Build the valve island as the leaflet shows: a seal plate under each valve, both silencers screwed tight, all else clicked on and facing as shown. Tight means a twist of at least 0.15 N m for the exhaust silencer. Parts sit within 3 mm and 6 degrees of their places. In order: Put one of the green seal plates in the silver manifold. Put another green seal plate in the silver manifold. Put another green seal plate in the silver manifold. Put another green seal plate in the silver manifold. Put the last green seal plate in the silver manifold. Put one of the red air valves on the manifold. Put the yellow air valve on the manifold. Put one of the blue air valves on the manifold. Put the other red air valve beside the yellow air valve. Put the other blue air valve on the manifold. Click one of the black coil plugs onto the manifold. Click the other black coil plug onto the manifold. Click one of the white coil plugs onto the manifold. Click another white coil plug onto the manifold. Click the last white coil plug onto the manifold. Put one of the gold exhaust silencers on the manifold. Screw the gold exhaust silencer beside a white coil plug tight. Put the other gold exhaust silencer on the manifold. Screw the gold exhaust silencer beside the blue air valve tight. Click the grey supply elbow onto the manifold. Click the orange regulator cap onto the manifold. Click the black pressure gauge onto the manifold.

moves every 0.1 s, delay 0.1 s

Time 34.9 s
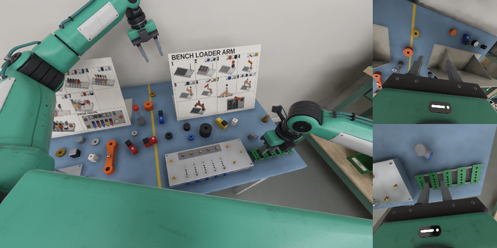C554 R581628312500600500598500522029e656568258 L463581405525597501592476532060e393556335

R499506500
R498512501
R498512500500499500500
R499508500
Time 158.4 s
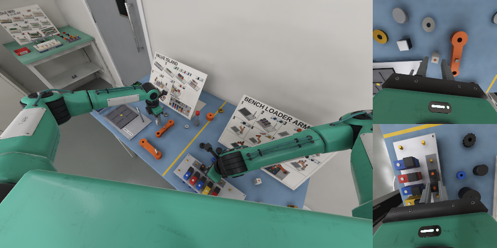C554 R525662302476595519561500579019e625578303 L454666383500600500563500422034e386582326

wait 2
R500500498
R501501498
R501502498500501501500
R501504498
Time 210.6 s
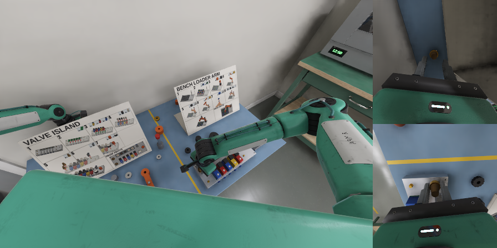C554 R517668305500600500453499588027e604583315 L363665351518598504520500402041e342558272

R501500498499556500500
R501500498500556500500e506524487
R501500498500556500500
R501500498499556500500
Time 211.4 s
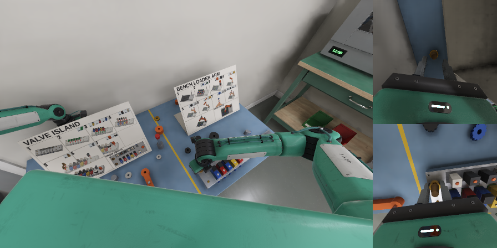C554 R517668305500600501592499539027e609605301 L363665351518598504520500402041e342558272

R500500497499556501500
R500500497499555501500
R500500497500548500500e498522483
R500499497500538500500
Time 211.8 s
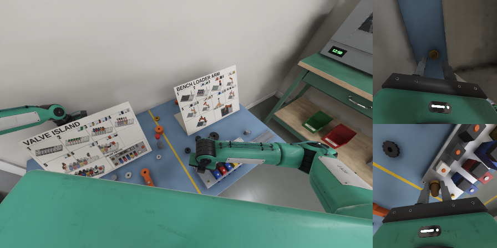C554 R517669305500600500591500459027e609615294 L363665351518598504520500402041e342558272

R500498497500522501500
R500496497500508501500
hold
hold
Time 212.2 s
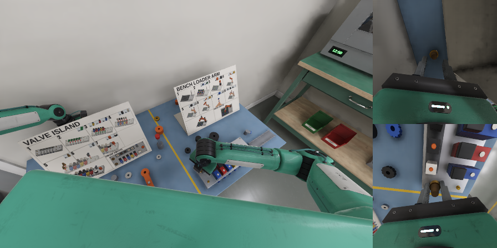C554 R517669305500600500577500436027e609617291 L363665350518598504520500402041e342558272

R499497497500484500514
R499498497499466500507e500484515
R499499497499453501500
R500500499500446501500e501475521
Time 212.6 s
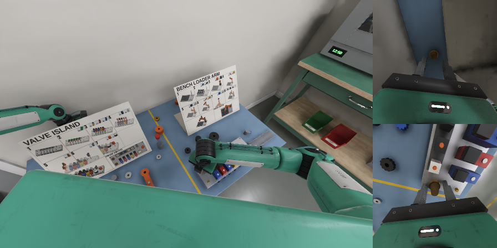C553 R517668305501600500593499463034e609612296 L363665351518598504520500402041e342558273

R501500500500442500500
R501499500500441500500
R501499499500442500500e497473519
R501499498500442500500
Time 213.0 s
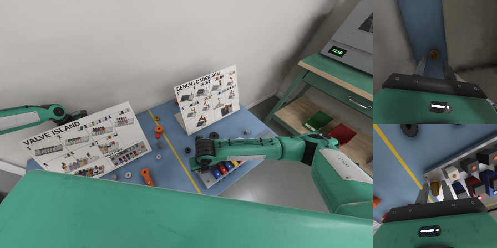C554 R517668305500600500589500546034e609601304 L363665351518598504520500402041e342557272

R501499499500442500500
R501499499500442500500e494473517
R501499500500442500500
R501499500500442500500
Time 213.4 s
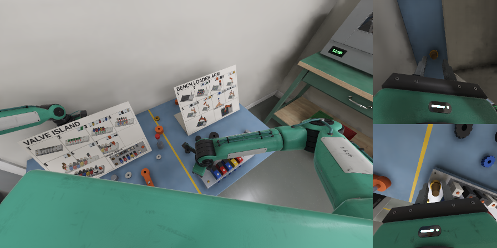C554 R517669305500600501523499597034e606589312 L363665351518598504520500402041e342558272

R501499499500442500500
R501499498500441500500e489472515
R501499498500442500500
R501499500500442500500
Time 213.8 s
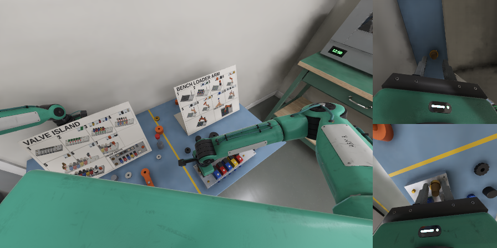C554 R517669305500600500441500581034e602578318 L363665351518598504520500402041e342558272

R501499500500442500500
R501499499500442500500
R501499498500442500500e482473511
R500499499500442500500
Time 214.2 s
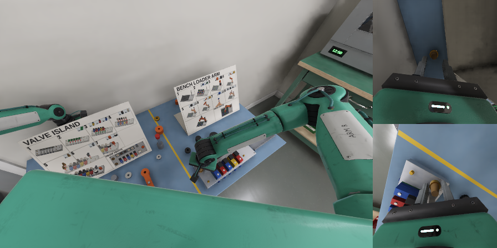C554 R517669305500600500400500508034e596567322 L363665351518598504520500402041e342558272

R500499499500441500500
R501499499500443500500e490488504
R501499499500450500500e495494502
R501500499500463500483e503505499
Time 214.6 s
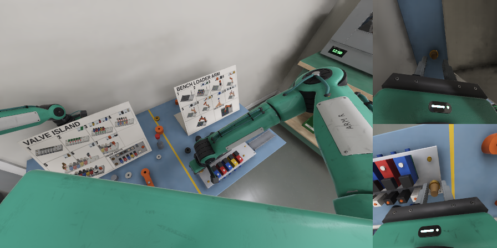C554 R517668305500600500428500431034e591560324 L363665351518598504520500402041e343558272

R501500499500492501500e511515495
R501500499500523501500
R501500498500544500500
R500500498500554500500
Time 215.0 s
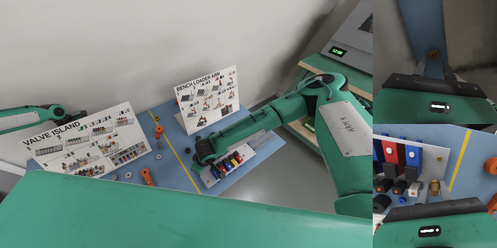C554 R517668305500600500427500432028e596568322 L363665351518598504520500402041e342558272

R500500498500559500500
R500500498500560500500
R500500498500559500500
R500500498500559501500
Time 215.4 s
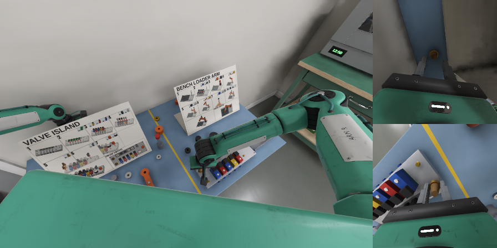C554 R517669305500600500401500510027e602579317 L363665351518598504520500402041e342558272

R501500498500559501500e511524487
R500500498500559500500
R500500498499559500500
R500500498500559501500
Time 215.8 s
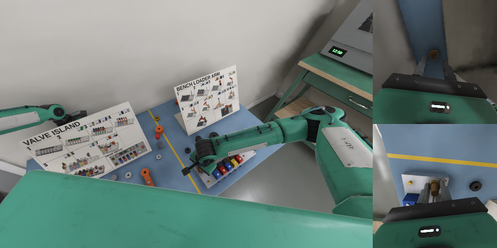C554 R517669305500600501442500582027e607590311 L363665351518598504520500402041e342558272

R500500498500559501500
R500500498500559501500
R500500498500560501500e503525483
R500500498500559501500
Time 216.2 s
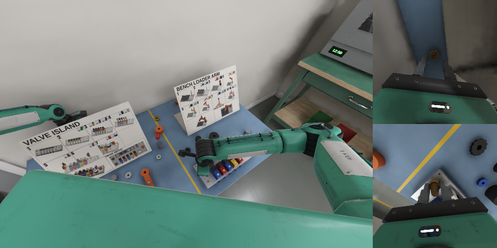C554 R517669305500600500524500597027e609601304 L363665351518598504520500402041e342558272

R500500498500559501500
R500500498500559500500
R500500498500559500500e498526481
R500500498500559501500
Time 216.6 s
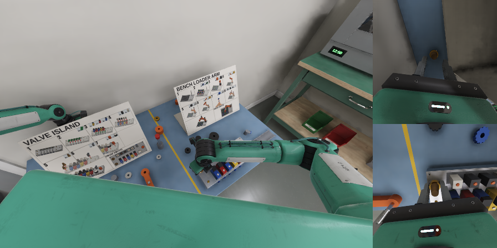C554 R517669305501600500589499545027e609612296 L363665351518598504520500402041e342558272

R500499498500559501500
R500499498500559500500e494526478
R500499498500560501500
R500499498500558501500
